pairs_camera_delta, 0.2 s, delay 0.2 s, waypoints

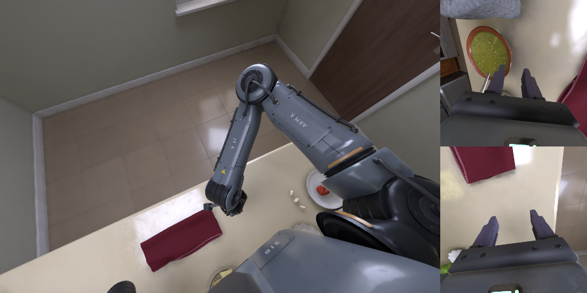R 41 240 684, 0 36 93, -40 -85 33, 68. L -173 592 564, 13 68 72, -30 -67 68, 37. Base. Camera 839, 0 -36 -93

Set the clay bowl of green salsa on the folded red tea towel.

R: position x=+24 y=-52 z=+12 rotation rx=+0.0 ry=-0.1 rz=+0.0 | L: position x=+8 y=+8 z=-4 rotation rx=-2.0 ry=+0.5 rz=+0.0 grip=+1 | base forward=+0 left=+0 turn_left=+0.0
